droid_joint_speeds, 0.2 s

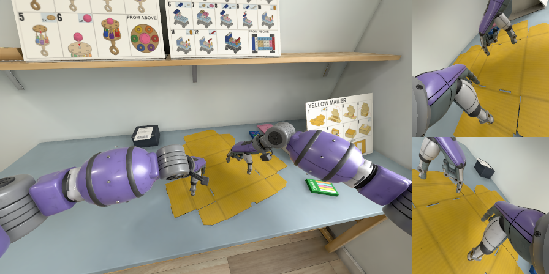R joints 86 50 -59 94 74 -58 -9, 577 -183 47, 0 0 -100, 72 70 0, 57, tips 15 -2 124, 15 95 125, 6 43 75, -10 40 66. L joints 100 30 -84 109 40 -69 58, 518 -13 46, 0 -1 -100, -90 43 0, 57, tips 15 2 125, 15 -96 126, 6 -44 74, -10 -40 66. Torso joints 363. Base. Head -6 35. Camera 193 -10 478, 81 -8 -58, -10 -100 0

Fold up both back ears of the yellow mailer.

[-0.16, -0.04, -0.01, -0.17, 0.00, 0.18, -0.19, 0.41, 0.000, 0.000, 0.000, 0.000, 0.000, 0.000, 0.000, 0.000, 0.000, 0.000, 0.000, 0.000, -0.18, -0.09, -0.06, -0.17, -0.21, 0.12, 0.03, 0.40, 0.000, 0.000, 0.000, 0.000, 0.000, 0.000, 0.000, 0.000, 0.000, 0.000, 0.000, 0.000, 0.000, 0.000, 0.000, 0.00, 0.00, 0.00]
